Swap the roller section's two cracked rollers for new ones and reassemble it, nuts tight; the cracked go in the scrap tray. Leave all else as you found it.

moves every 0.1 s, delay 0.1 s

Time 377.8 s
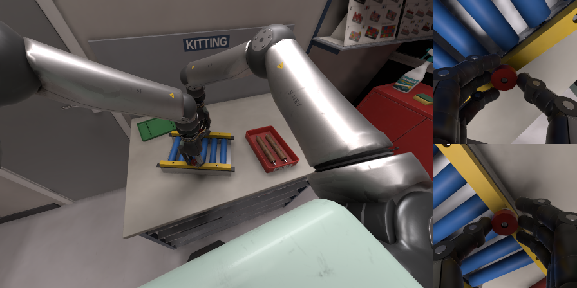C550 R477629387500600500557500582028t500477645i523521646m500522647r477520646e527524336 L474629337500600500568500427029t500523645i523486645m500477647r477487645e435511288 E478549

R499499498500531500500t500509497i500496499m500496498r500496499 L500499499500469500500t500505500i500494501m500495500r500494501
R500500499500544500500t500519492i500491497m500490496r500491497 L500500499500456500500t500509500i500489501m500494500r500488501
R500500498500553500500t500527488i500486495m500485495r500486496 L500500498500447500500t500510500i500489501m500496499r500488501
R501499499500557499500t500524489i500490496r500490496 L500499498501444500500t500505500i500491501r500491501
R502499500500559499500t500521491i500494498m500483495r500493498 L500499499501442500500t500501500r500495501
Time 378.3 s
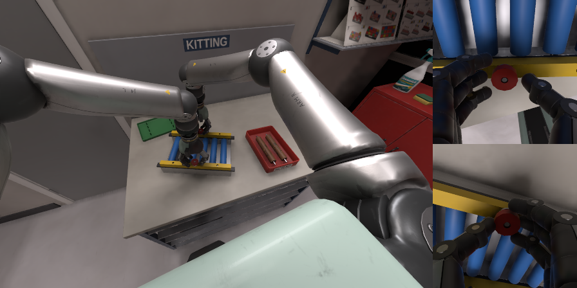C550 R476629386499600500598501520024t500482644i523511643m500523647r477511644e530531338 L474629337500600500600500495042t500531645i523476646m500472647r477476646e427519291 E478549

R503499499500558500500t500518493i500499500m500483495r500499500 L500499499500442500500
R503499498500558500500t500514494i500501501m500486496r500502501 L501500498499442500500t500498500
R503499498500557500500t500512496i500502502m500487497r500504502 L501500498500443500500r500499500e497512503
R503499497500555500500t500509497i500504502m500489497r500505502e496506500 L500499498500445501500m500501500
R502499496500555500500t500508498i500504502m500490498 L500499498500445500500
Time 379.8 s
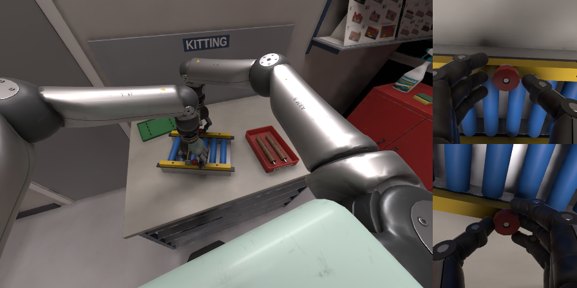C550 R477629387500600500403500477025t500480645i523515645m500523647r477514645e532538340 L474629337500600500400500509040t500530645i523473647m500472646r477472647e421532293 E478549

R499499498500556500500r500499500e497503500 L499499498500444500500e500502500
R499499498500555501500e497498499 L499499499500445500500e500499500
R499500498501555500500e496499499 L499499499500445500500e501502501
R499499499501555500500e495502499 L500499499500445500500e500501500
R498499499500556500500m500491498e495503499 L500500499501444500500
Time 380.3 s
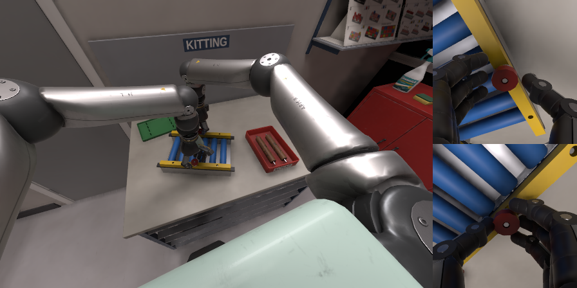C550 R477629386500600500440500580025t500480645i523514645m500522647r477513645e532538340 L474629338500600499452499412040t500530645i523473647m500472646r477472647e421532293 E478549

R499499499500543500500t500508498r500501500 L499499499501457500500
R499499500500521500500 L499499498500480500500
Rt500507498 L499499499500495500500
Ri500501500m500492498
hold
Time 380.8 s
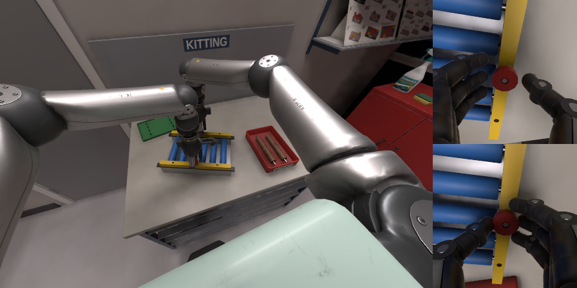C550 R477629386500600500487500599025t500479645i523514645m500522647r477514645e531539340 L474629338500600500501500400040t500530645i523473647m500472646r477472647e420534294 E478549

R499499499501499500500t500504499m500496499 L499500498500501500500t500497500i500503500m500503500r500504500
R499499499501497500500t500501500i500499500m500499500 L499500498500503500500t500493500i500507500m500507500r500507500
R500500500500495500500t500499500i500499500m500501500 L500500498500505500500t500490500i500505500m500510500r500505500
R500500499500494500500t500499500i500501500r500501500 L500499498500506500500t500495500i500505500m500505500r500505500
R500500499500489500500t500499500i500502500m500501500r500502500 L499499498500511500500t500495500i500505500m500499500r500505500
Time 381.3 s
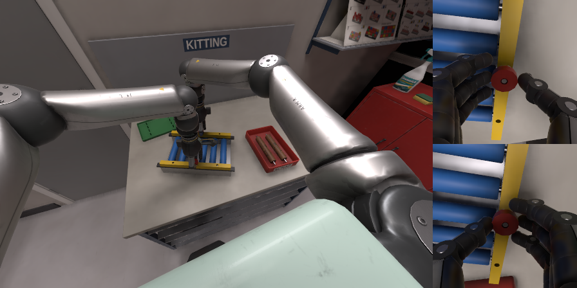C550 R477629386500600500482500598028t500477646i523514645m500523647r477514645e531539340 L474629337500600500496500400028t500523645i523478647m500478647r477477647e420534294 E478549

R500499499500481500500t500499500i500503500m500502500r500503500e496494498 L499499498500519500500t500495498i500503499m500504499r500503499
R500499498501468500500t500495499i500506500m500505499r500506500 L500499498500532500500t500482493i500508497m500511496r500508497e504490499
R500498498501453500500t500492499i500511501m500508500r500511501 L500499499500546500500t500473487i500513495m500518494r500513495
R501499498500445500500t500492499i500510501m500505500r500510501 L500499499500555500500m500519494e507485498
R500499498500442500500t500496500i500508501m500502500r500508501 L501498500500558499500i500509497m500520493r500509497
